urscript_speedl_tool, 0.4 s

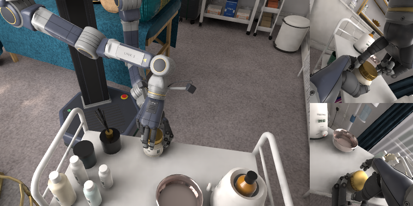R 6 615 482, 0 100 0, -34 0 -94, 79, tips 15 0 125, 24 94 125, 7 94 125, -10 40 66, -21 39 60. L 1 652 488, -28 24 -93, -96 1 29, 62, tips 16 -13 124, 22 -89 125, 4 -90 125, -12 -89 122, -27 -85 109. Camera 1287, 1 69 72, 100 -1 0

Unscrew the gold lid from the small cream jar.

speedl(in_tool([0.000, 0.000, 0.000, 0.00, 0.00, 0.00]), a=5) # right
rq_move(123) # right
set_thumb([0.000, 0.038, -0.001]) # right
set_index([0.000, -0.046, 0.000]) # right
set_middle([0.000, -0.042, 0.000]) # right
set_ring([0.000, 0.000, 0.000]) # right
set_little([0.000, 0.000, 0.000]) # right
speedl(in_tool([0.000, 0.000, 0.000, 0.00, 0.00, 0.00]), a=5) # left
rq_move(131) # left
set_thumb([0.000, 0.000, 0.000]) # left
set_index([0.000, 0.000, 0.000]) # left
set_middle([0.000, 0.000, 0.000]) # left
set_ring([0.000, 0.000, 0.000]) # left
set_little([0.000, 0.000, 0.000]) # left
